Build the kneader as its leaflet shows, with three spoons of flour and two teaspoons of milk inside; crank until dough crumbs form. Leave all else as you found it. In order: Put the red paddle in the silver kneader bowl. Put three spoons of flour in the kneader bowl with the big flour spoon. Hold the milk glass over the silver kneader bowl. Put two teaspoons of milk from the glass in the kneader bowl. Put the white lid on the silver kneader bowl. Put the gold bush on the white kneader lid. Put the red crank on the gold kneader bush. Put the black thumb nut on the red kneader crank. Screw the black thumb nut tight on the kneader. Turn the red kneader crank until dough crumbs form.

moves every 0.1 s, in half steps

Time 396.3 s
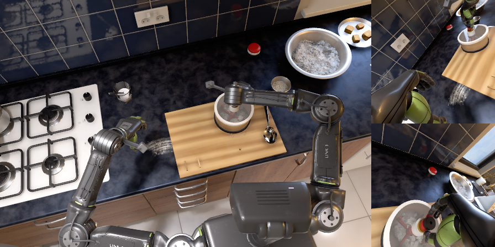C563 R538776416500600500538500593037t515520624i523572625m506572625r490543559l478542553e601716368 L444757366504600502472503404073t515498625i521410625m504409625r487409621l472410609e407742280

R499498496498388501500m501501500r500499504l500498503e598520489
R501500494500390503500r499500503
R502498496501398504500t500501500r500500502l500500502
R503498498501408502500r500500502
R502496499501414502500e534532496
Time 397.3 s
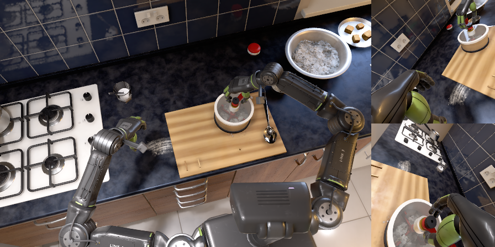C563 R538776416501600500402501518038t515520624i523573625m507573625r490540566l479539559e621740369 L444757366504600502472503404073t515498625i521410625m504409625r487409621l472410609e407743280

R503500498500398500500 Le501502504
R500500497500410500500t500509500i500492500m500491500
R499498496500452500500t500512500i500489500m500489500
R500492497502506499500t500508500i500492500m500492500
R504496499502560499500t500503499i500500499m500499499l500500499e556492489
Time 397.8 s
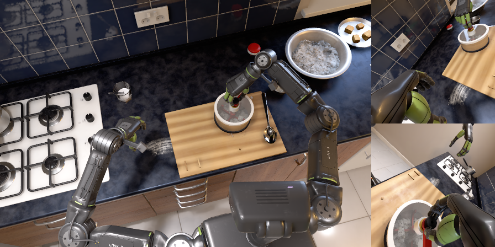C563 R538776416500600500406500465022t515527625i524565625m507565626r490540566l478539560e608745373 L443757366505600502472503404073t515498625i521410625m504409625r487409621l472410609e407743280

R507498500500592500500t501508497i499500499m499498498r500500497l501500497
R506498498501598502500t502510497i499498499m499496498
R502498499501594502500i499495499m499493498r500500497l501501497
R500496500500590500500t501509498i499493498m500492497r500500497l501501497e531468485
R500496500500588500500m500493497
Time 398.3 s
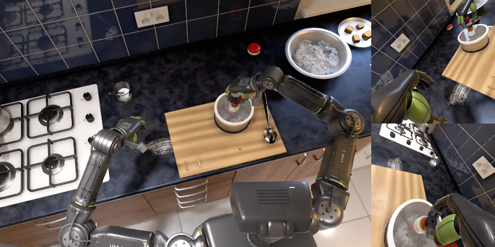C563 R538776416501600499413501548021t516530624i523566625m506566625r490540562l479539556e624740368 L444757366504600502472503404073t515498625i521410625m504409625r487409621l472410609e407743280

R502498499501590502500t500511497i499493498m500493497r500500497l500500498
R503498500501594502500m500493498r500500497l500500498e480484507
R503498500500598500500l500500498
R503498500500604500500
R503498500500608500500r500501498l500501499e418474519
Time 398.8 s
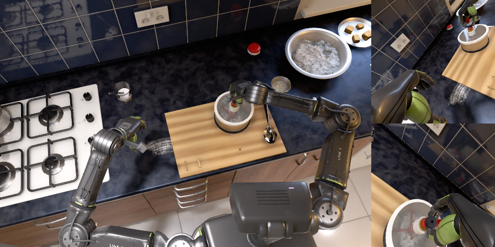C563 R538776416500600499484501599020t515530624i523565625m506565625r490540558l479540553e616734370 L444757366504600502472503404073t515498625i521410625m504409625r487409621l472410609e407743280

R504498499500610500500
R504498499500610497500e401478512
R504498499499608498500i500495499m500495498r499501499l500501499e397454500
R506498501499608498500e395440487
R507498500500608497500e392448479
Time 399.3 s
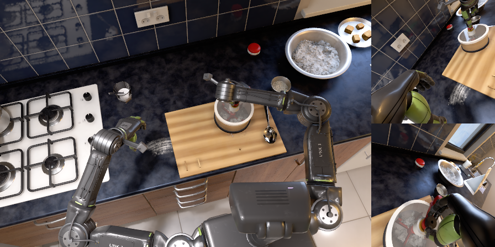C563 R538776416499600499577501564021t515528624i524564625m506564625r490542556l478541551e590724372 L443757366504600502472503404073t515498625i521410625m504409625r487409621l472410609e407743281

R507498500502596499500r500502499e406474481
R507496500500554500500
R506498498500516500500
hold
R506498498
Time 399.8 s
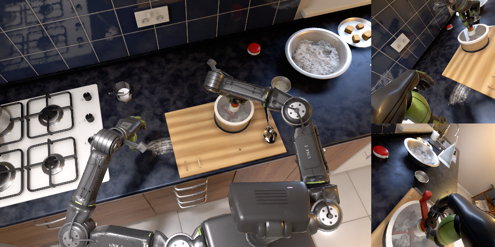C563 R538776416500600500597500524021t514528624i524564625m507564625r490543556l478541551e578721370 L444757366504600502472503404073t515498625i521410625m504409625r487409621l472410609e407743281

hold
R503500498498500501500t501507499i499498500m500497499
R505500497498502501500t499500500i500499500m500499500
R505500497498476501500t500498500i500502500m500502500
R503500498500430500500t500496500i500504500m500505500
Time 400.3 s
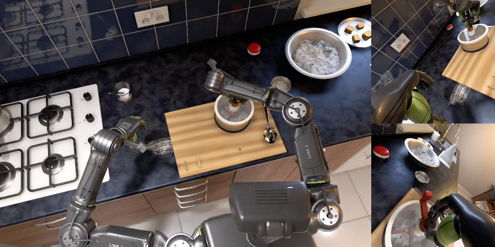C563 R538776416500600500595500530023t514526624i524564625m507565625r490543556l478541551e580720370 L443757366504600502472503404073t515498625i521410625m504409625r487409621l472410609e407743281

R503498498500400500500t500494500i500508500m500508500r500499502l500499501e580472499
R503498498498390501500t500494500r500496503l501497503
R503500498498390501500t500497500r500499505l501498505e599490493
R500500497500390503500r500499504
R498498497500390503500r500501505l500500502e601516489
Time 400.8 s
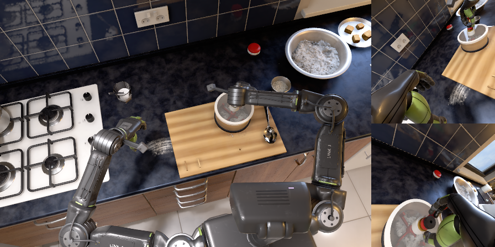C563 R539776416500600499527500596037t514520624i524572625m507573625r490541561l479539555e605716368 L444757366504600502472503404073t515498625i521410625m504409625r487409621l472410609e407743281

R500498497500390503500l500500502
R502498499501396502500r500500503e580532487
R502498499501406502500l500500502
R502498499500412503500r500500502
R502498499500416503500r500499501l501500502
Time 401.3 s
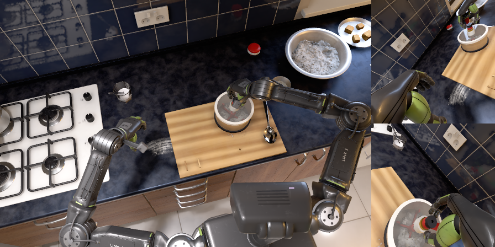C563 R538776416501600500438501578037t514520624i524572625m507573625r490541565l478539558e623725365 L444757366504600502472503404073t515498625i521410625m504409625r487409621l472410609e407743280

R502498499500418503500r500499501
R502498499500418503500e494560516
R502498499501414502500e473576524
R502500499500410500500e451580528 Le501498502
R503500498500402500500
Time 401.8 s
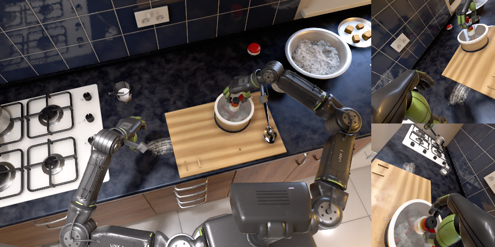C563 R538776416500600500400500509037t514520624i524572625m507573625r490540566l479539559e619742370 L444757366504600501472503404073t515498625i521410625m504409625r487409621l472410609e407743281

R503500498500398500500t501504500i500498500m500497500
R500500497500428500500t501512500i500489500m500488500
R500496497500476500500t500512500
R503496498502534499500t500502500i499500500m500499500
R504498499502582499500t500506498i499501499m499499498r500500498l500500499
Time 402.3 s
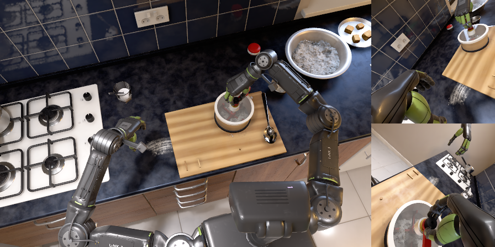C563 R538776416500600500404500471023t515527625i524564625m507566626r490540566l479539559e610744373 L443757366505600502472503404073t515498625i521410625m504409625r487409621l472410609e407743280

R504498499500598500500t502512496i499498499m499495497r500500497l500500497
R503498498500596500500t502513496i499495499m499493497r500500497e561480479
R500498497501592502500i499493499m500491497r500500497l501500497
R499496498501592502500r500500497
R502496499500592500500r500500497l501501498
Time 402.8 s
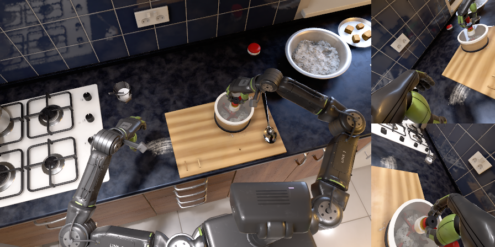C563 R538776416500600499417501556021t515530624i523566625m506566625r490540562l479539556e625740368 L444757366504600502472503404073t515498625i521410625m504409625r487409621l472410609e407743280

R502498499500594500500r500500497l500501498
R502498499500598500500m500493498l500500498
R502496499500602500500t500511497r500501497l500500498
R502498499502606499500
R502498499502608499500
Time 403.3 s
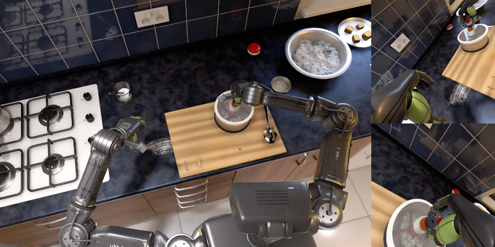C563 R538776416500600499497501600021t516530624i523565625m507565625r491541557l479540552e614733371 L444757366504600502472503404073t515498625i521410625m504409625r487409621l472410609e407743280

R503496500500608500500i499494498r499501499l500501499e401484517
R504498499499610498500e400464505
R505498497499608498500e397442493
R505498497499608498500t500512497r500502499l500501499e394442482
R506498498502606499500e396462478
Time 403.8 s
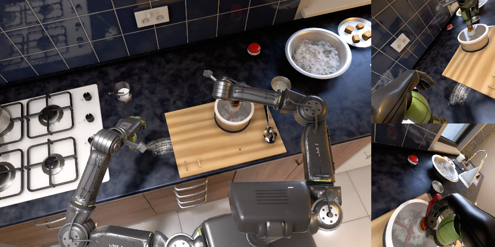C563 R538777416500600499584501554021t515529624i523565625m507565625r490542556l478541551e587723372 L443757366504600502472503404073t515498625i521410625m504409625r487409621l472410609e407742280

R506496498502572499500
R506496498500528500500
hold
hold
hold
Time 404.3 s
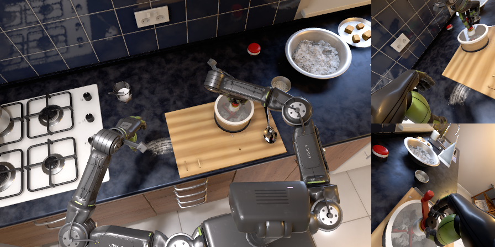C563 R538776416500600500597500524021t515528624i523564625m507564625r490543556l478542551e578721370 L444757366504600502472503404073t515498625i521410625m504409625r487409621l472410609e407743280

hold
hold
hold
hold
hold
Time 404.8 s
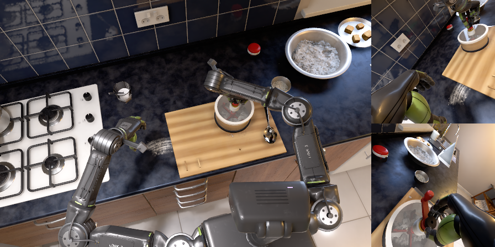C563 R538776416500600500597500524021t515528624i523564625m507564625r490543556l478542551e578721370 L443757366504600502472503404073t515498625i521410625m504409625r487409621l472410609e407743280

hold
hold
hold
hold
hold
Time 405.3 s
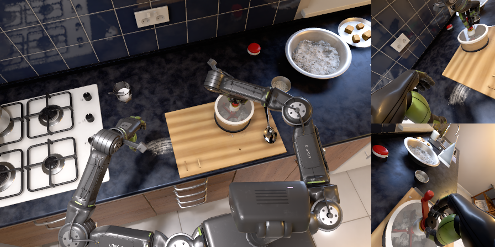C563 R538776416500600500597500524021t515528624i523564625m507564625r490543556l478542551e578721370 L443757366504600502472503404073t515498625i521410625m504409625r487409621l472410609e407743280

hold
hold
hold
R503498498500500500500t500508498i500498499m500497499
R503498498500494500500t500501500i500499500m500499500
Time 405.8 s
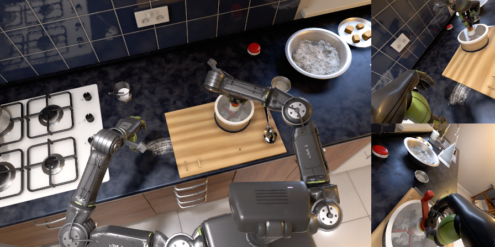C563 R538776416500600500597500523021t515528624i523564625m507564625r490543556l478542551e578721370 L443757366504600502472503404073t515498625i521410625m504409625r487409621l472410609e407743280

R503498498500454500500t500498500i500502500m500502500e532482500
R504498499501412502500t500496500i500504500m500504500
R505498497501392502500t499493500i500508500m500508500r500499502l500499501e589474498
R502498496498390501500t499493500i500506501r500498504l500499504
R500498497498390501500t500496500r500499503l501498504
